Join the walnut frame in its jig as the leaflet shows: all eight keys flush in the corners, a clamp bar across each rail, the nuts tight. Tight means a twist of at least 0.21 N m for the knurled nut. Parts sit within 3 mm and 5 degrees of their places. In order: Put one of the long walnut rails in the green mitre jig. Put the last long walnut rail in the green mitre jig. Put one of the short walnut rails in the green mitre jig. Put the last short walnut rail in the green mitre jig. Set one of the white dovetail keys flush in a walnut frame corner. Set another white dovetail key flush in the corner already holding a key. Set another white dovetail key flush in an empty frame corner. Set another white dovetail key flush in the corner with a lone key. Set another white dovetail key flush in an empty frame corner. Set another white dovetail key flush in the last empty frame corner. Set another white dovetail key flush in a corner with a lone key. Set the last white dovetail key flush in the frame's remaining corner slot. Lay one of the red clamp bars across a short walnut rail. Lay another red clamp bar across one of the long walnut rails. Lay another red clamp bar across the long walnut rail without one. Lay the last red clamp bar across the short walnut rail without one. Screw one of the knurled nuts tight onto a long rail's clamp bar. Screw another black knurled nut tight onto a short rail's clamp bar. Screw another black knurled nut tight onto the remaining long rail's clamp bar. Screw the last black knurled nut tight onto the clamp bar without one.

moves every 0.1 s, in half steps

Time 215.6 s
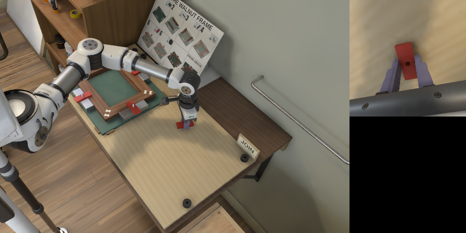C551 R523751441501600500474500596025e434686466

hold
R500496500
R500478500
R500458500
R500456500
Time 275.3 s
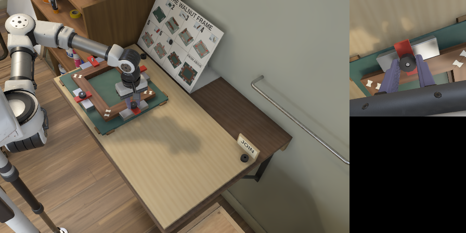C551 R470740454501600501414501449029e381665468

R500500500500508500500
R500500500500550500500
R500500500500594500500
R500500500500616500500e496528505
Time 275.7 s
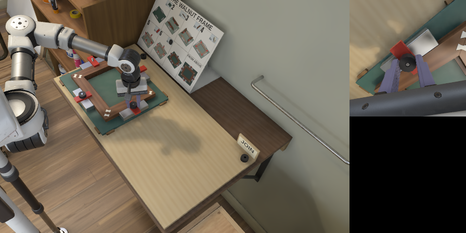C551 R470740454501600501400501492029e381667468

R500502500500620500500
R500502500500620500500
R500502500500620500500
R500502500500620500500
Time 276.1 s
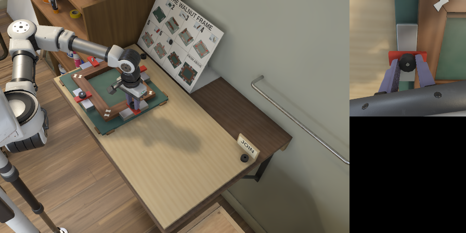C551 R470740454501600501429500571029e381671469

R500500500500622500500
R500500500500622500500
R500500500500620500500
R500500500500620500500
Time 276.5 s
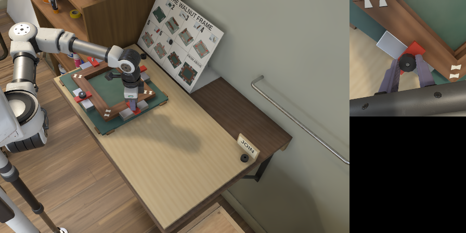C551 R470740454501600500508499600029e380674469

R500502500500622500500
R500502500500622500500e501520502
R500502500500620500500
R500502500500620500500
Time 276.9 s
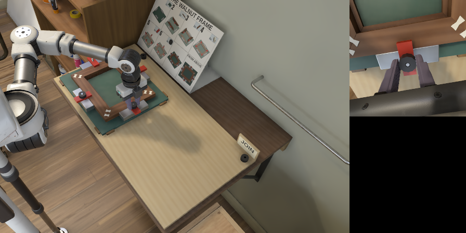C551 R470740454501600501582499558029e380678470

R500502500500620500500
R500502500500622500500
R500502500500622500500
R500502500500620500500
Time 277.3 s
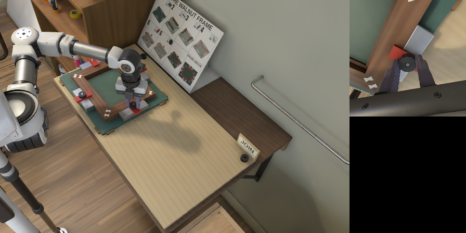C551 R470740454500600501597500474029e381680470

R502502501500620500500
R502502501500622500500
R502502501500622500500e498516501
R502502501500620500500
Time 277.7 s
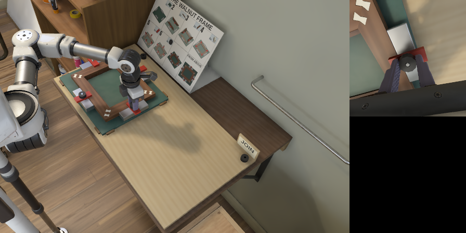C551 R470740454501600501542501409029e380682470

R502502501500612500515
R502500501500572500508
R502500501500528500500
hold
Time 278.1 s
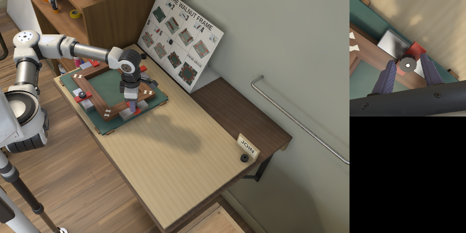C551 R471740454500600501500501400043e381683470

hold
R500500500501500498500
R500500500501492498500
R500500500500452500500
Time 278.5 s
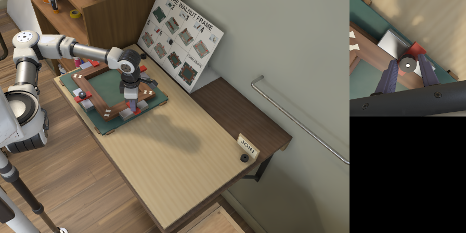C551 R471740454501600501506501400037e380683470

R500500500500408500500
R500500500500384500500
R498500499500380500500
R500500500500380500500e502496501
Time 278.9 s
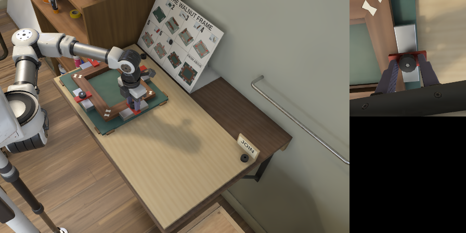C551 R470740454501600501577500436037e381681470

R500500500500380500500
R500500500498378499500
R500500500498378499500
R500500500500380500500
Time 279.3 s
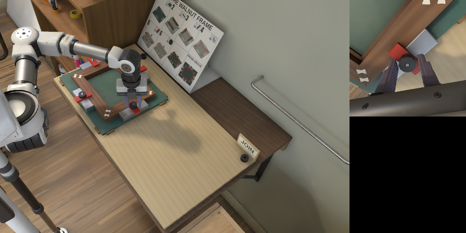C551 R471740454501600501598499518037e381679470

R500500500500380500500e498492499
R500500500500380500500
R500500500500378500500
R500500500500378500500
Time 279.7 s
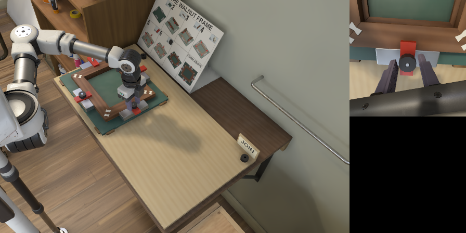C551 R471740454500600500549499587037e381677470

R500500500500380500500
R500500500500380500500e496492499
R500500500500380500500
R500500500500380500500
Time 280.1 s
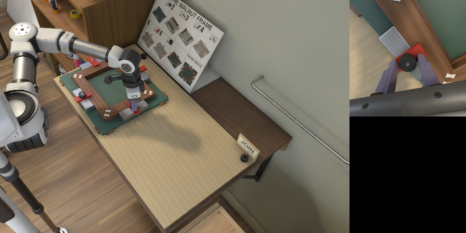C551 R471740454501600500465500594037e381674469

R500500500500378500500
R500500500500378500500
R500500500500380500500e501488498
R500500500500380500500
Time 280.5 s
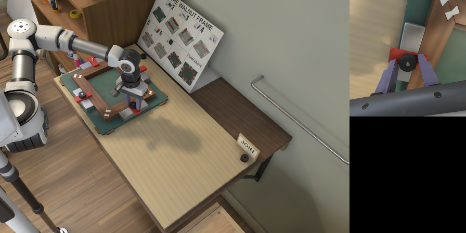C551 R471740454501600500406501533037e381671469

R500500500500380500500
R500500500500380500500
R500500500500388500463
R500500500500428500500
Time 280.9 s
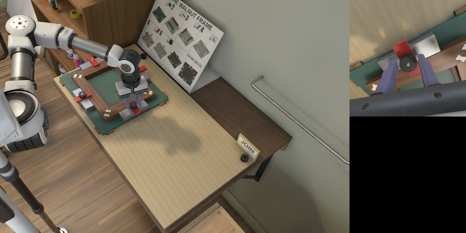C551 R471740454501600501411501454037e381667468

R500500500500472500500
R500500500500494500500
hold
hold
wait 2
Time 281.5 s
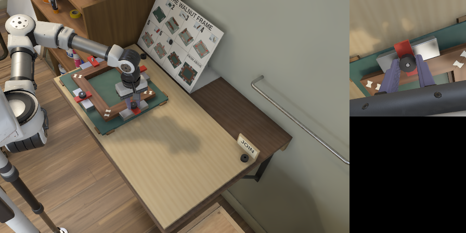C551 R470740454501600501414501449028e381666468

R500500500500550500500e497516503
R500500500500598500500
R500500500500620500500
R500500500500620500500
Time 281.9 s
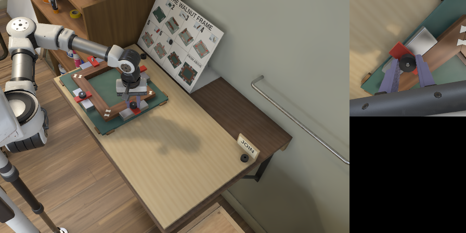C551 R470740454501600500400501502028e381669468

R500500500500620500500
R500500500500620500500
R500500500500620500500
R500500500500622500500
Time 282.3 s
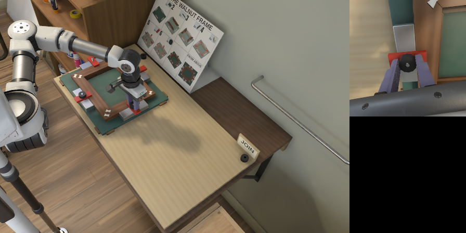C551 R470740454501600500437500578028e381672469

R500500500500622500500
R500500500500620500500e501518502
R500500500500620500500
R500500500500622500500
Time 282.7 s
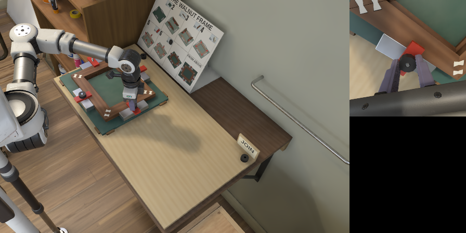C551 R470740454500600500519500598028e381676469

R500500500500622500500
R500500500500620500500
R500500500500620500500
R500500500500620500500
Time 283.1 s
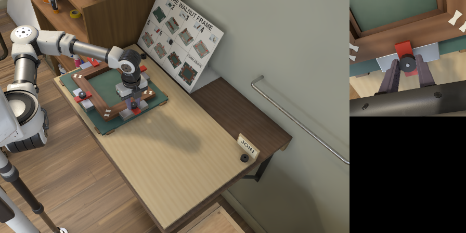C551 R470740454500600501588499548028e381678470

R500500500500622500500
R500500500500622500500e498516501
R500500500500620500500
R500500500500620500500
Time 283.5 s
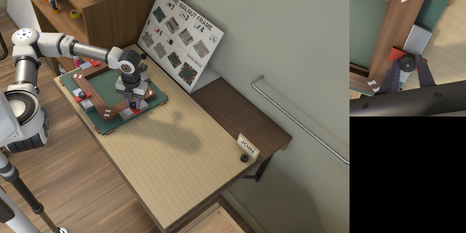C551 R470740454501600501593500464028e380681470

R500500500500622500500
R500500500500622500500
R500500500500620500500
R500500500500612500514
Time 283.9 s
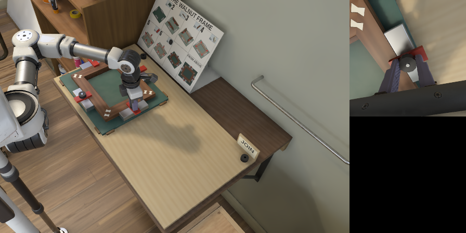C551 R470740454501600501532501405028e380682470

R500500500500572500508
R500500500500528500500
hold
R500500500500500500500
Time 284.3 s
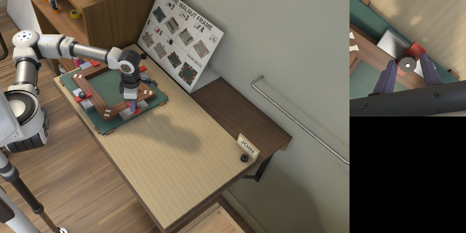C551 R470740454501600501500501400036e380683470

hold
R500500500500492500500
R500500500500452500500
R500500500500410500500e500498500
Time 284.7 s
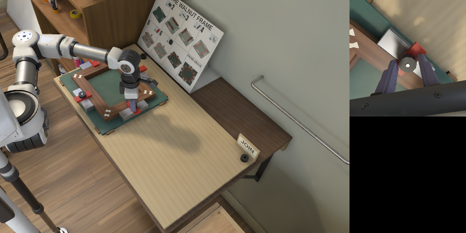C551 R470740454501600501514501401036e380682470

R500500500500386500500
R500500500500382500500
R500500500500382500500
R500500500500382500500e500494500
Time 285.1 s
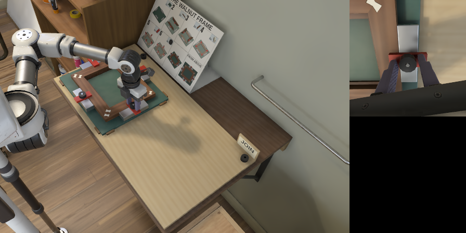C551 R470740454501600501583500444036e381681470

R500500500500382500500
R500500500500382500500
R500500500500380500500
R500500500500380500500e500494500
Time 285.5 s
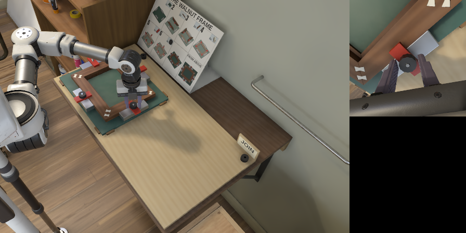C551 R470740454500600501597500526036e381679470

R500500500501382498500
R500500500501382498500
R500500500500382500500
R500500500500382500500
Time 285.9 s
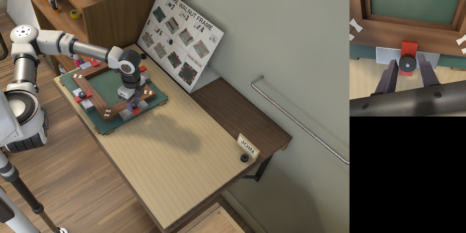C551 R470740454500600501544499590036e381677469

R500500500500382500500
R500500500500382500500e498494499
R500500500500380500500
R500500500501380498500
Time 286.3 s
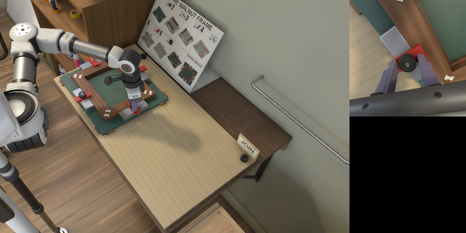C551 R470740454500600500461500592036e381675469

R500500500501382498500
R500500500500382500500
R500500500500382500500
R500500500500390500463
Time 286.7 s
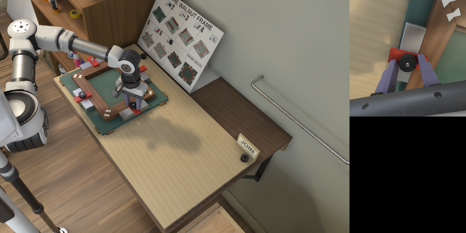C551 R470740454501600501405501531036e381671469

R500500500500430500500
R500498500500472500500
hold
R500500500500508500500
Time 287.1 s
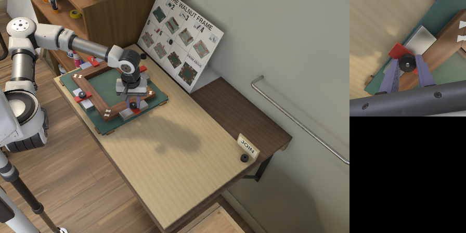C551 R470740454501600501400501499028e381669468

R500500500500546500500e499514502
R500500500500588500500
R500500500500610500500
R500500500500614500500
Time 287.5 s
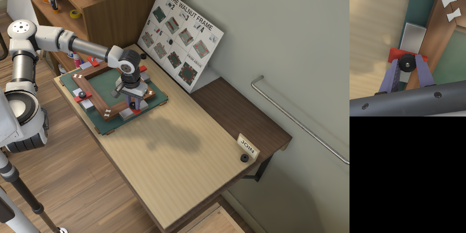C551 R470740454501600501413501549028e381672469

R500500500500614500500
R500500500500614500500
R500500500500614500500
R500500500500614500500
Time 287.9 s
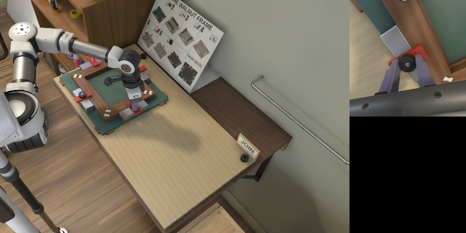C551 R470740454501600500477500597028e380675469

R500500500500614500500
R500500500500614500500e501518502
R500500500500614500500
R500500500500614500500
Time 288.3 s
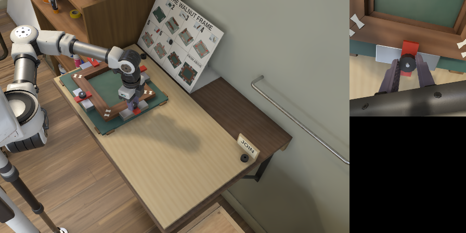C551 R470741454501600500556499583028e380678470

R500500500500614500500
R500500500500614500500
R500500500500614500500
R500500500500616500500
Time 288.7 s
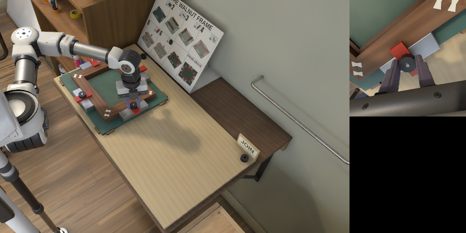C551 R470741454500600501599499515028e381679470

R500500500500616500500
R500500500500614500500
R502500501500614500500
R502500501500606500500e498514501
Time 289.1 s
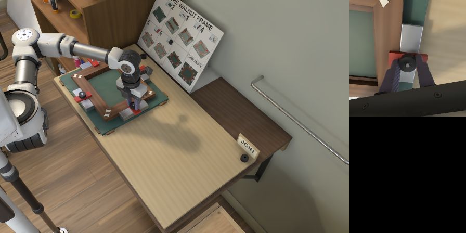C551 R470741454500600501578500437028e381681470

R502500501500568500500
R500500500500526500500
R500500500500506500500
hold
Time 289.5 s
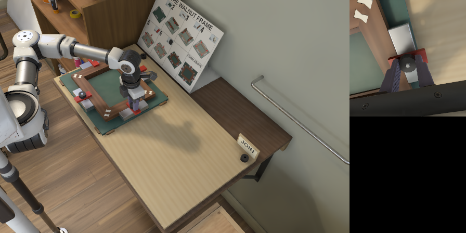C551 R470741454500600501556500417027e381682470

hold
R500500500500536500500
R500500500500566500500
R500500500500552500500
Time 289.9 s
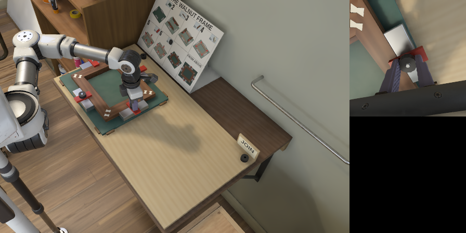C551 R470741454500600501536501407027e381683470

R500500500500522500500
hold
hold
R500500500500504500516
hold
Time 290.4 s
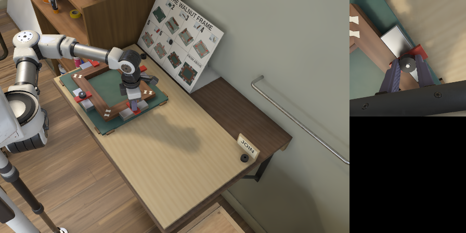C551 R470741454501600501528501404027e381683470

hold
hold
hold
hold
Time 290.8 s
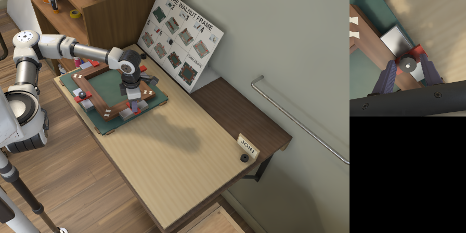C551 R470741454501600501527501404043e381683470

R500496500
R500482500
R507466496500498500500
R537462482500494500500
